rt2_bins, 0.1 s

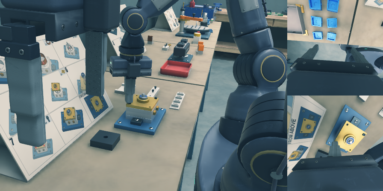R 405 -133 80, -1 2 -100, -84 -55 0, 0. L 303 385 284, 0 0 -100, 0 -100 0, 110. Base. Camera 167 624 402, 23 -90 -36, -96 -27 7

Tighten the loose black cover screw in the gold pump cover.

0 128 128 128 128 128 128 255 128 128 128 128 128 128 0 128 128 128
